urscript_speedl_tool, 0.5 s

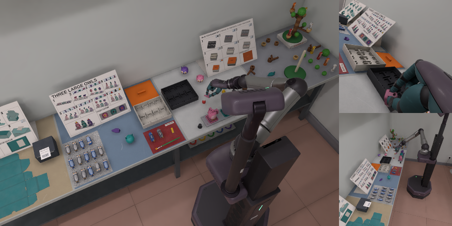R 182 1375 1123, -47 88 -6, -82 -42 38, 0, tips 15 36 124, 16 57 126, 7 44 66, -10 42 59, -22 41 53. Base. Camera 1526, -4 81 58, 100 5 0

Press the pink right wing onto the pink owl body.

speedl(in_tool([0.092, -0.077, 0.030, -0.08, 0.46, 1.12]), a=5)
rq_move(254)
set_thumb([0.000, 0.000, 0.000])
set_index([0.000, 0.000, 0.000])
set_middle([0.000, 0.000, 0.000])
set_ring([0.000, 0.000, 0.000])
set_little([0.000, 0.000, 0.000])
set_base([0.000, 0.000, 0.000])
